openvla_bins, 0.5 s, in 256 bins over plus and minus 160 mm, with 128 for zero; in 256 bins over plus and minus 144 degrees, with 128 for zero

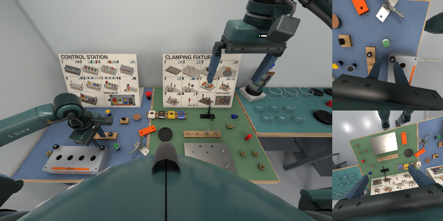R 176 -87 319, 0 64 77, -100 0 0, 110. L -274 122 503, 0 64 77, -18 76 -63, 33. Base. Head 0 50. Camera 1430, 0 -64 -77

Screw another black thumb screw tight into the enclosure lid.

128 128 128 128 128 128 255 126 108 146 128 102 97 78 128 128 128 128 128
